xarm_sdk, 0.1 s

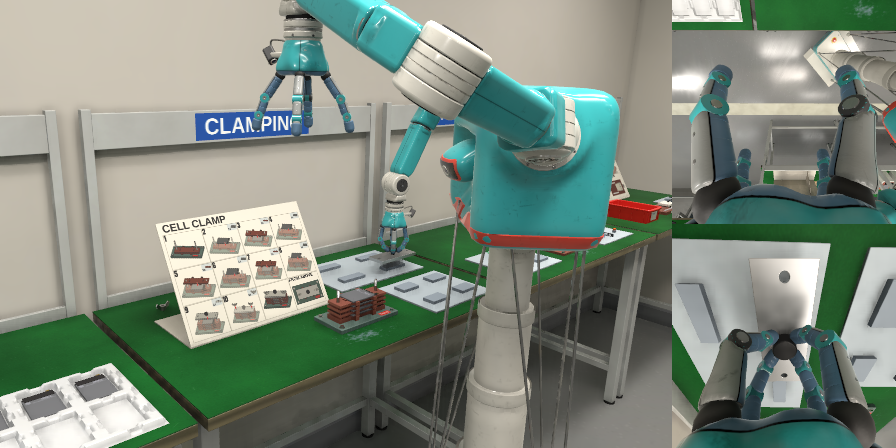R 244 -535 74, 0 0 -100, -2 100 0, 20, tips 0 -17 123, 18 0 123, 0 16 123, -15 0 122. L 428 334 537, 0 0 -100, 0 -100 0, 126, tips 0 73 123, 73 0 123, 0 -73 123, -73 0 123. Base. Camera 313 1237 614, 6 -97 -25, -100 -7 2
right.set_servo_cartesian([244.4, -535.0, 73.7, 179.9, 0.0, -178.8])
right.set_gripper_position(133)
right.move_thumb(0.0, -17.2, 122.5)
right.move_index(18.1, 0.0, 122.7)
right.move_middle(0.0, 15.9, 123.0)
right.move_ring(-15.0, 0.0, 122.4)
left.set_servo_cartesian([427.5, 334.4, 536.9, -180.0, 0.1, 0.0])
left.set_gripper_position(850)
left.move_thumb(0.0, 72.7, 123.1)
left.move_index(72.8, 0.0, 123.1)
left.move_middle(0.0, -72.8, 123.1)
left.move_ring(-72.8, 0.0, 123.1)
base.move(0.0, 0.0, 0.0)

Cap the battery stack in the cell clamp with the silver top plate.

right.set_servo_cartesian([250.7, -512.5, 97.5, 180.0, 0.0, -178.9])
right.set_gripper_position(35)
right.move_thumb(0.0, -2.9, 114.4)
right.move_index(-3.7, 0.0, 110.9)
right.move_middle(0.0, -6.9, 109.1)
right.move_ring(5.7, 0.0, 109.7)
left.set_servo_cartesian([427.2, 335.0, 536.9, -180.0, 0.0, 0.0])
base.move(-0.1, 0.0, 0.0)
